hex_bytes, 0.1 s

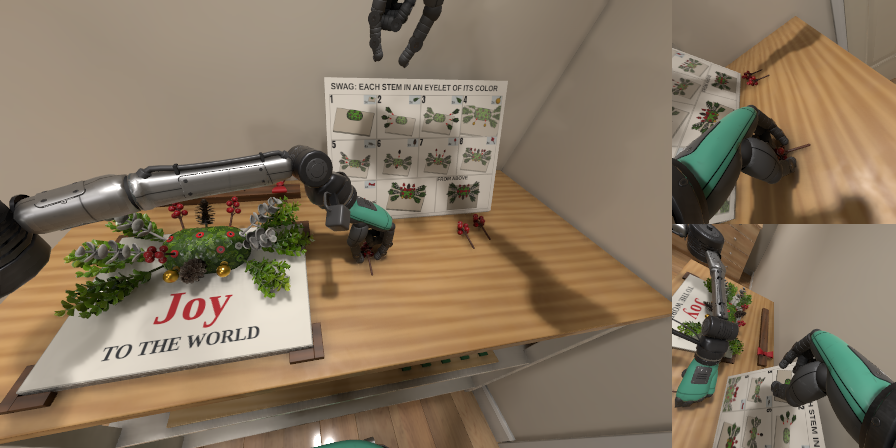R 82 42 399, -9 100 2, -98 -10 19, 12, tips 15 28 125, 15 65 126, 6 44 74, -10 40 66, -21 39 59. L 84 352 275, 6 99 -11, -97 3 -24, 11, tips 15 -28 124, 15 -65 126, 6 -44 74, -10 -40 66, -22 -39 59. Base. Head -10 28. Camera 1167, 3 70 72, 100 -5 0

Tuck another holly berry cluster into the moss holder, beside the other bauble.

800800800800800800E178008008008008008008008008008008008008008008008058017FD800800800E21800800800808823800800800800800800800800800800800800800800800
